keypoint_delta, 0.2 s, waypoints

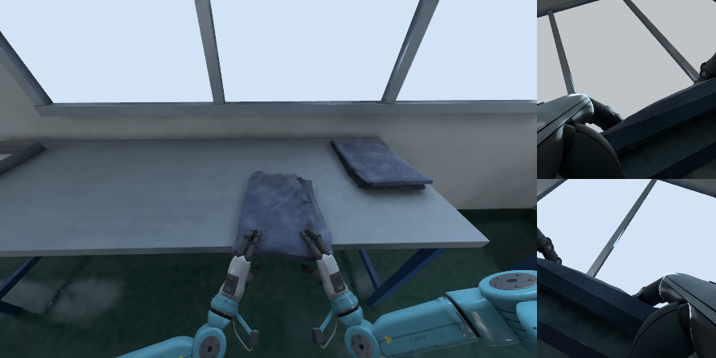R 106 500 269, -44 41 80, 0 -89 45, 96, tips 15 -12 123, 21 99 126, 4 103 126. L -31 499 265, 42 41 81, 0 89 -45, 96, tips 16 12 123, 21 -103 125, 4 -104 126. Base. Head 0 40. Camera 488, 0 64 77, 100 0 0

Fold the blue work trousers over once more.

R500482510500496502500504498t500507501i500498499m500503500 L500481512500496502500508498t500493502i500506501m500506500 B501500500 E503500
